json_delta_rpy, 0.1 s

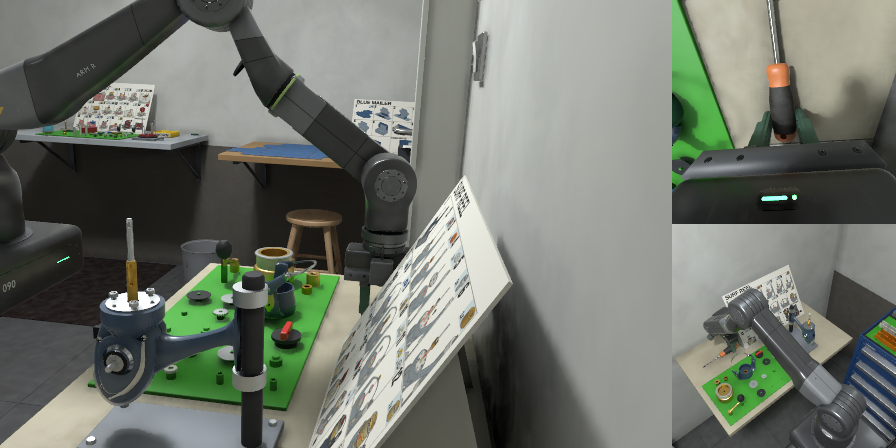R 709 46 11, 0 0 -100, 100 1 0, 33. Base. Camera 747 -768 373, -13 96 -25, 99 15 5

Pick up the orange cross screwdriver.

{"arm": {"position": {"x": -0.6, "y": 0.4, "z": 4.5}, "grip": 0.01}}
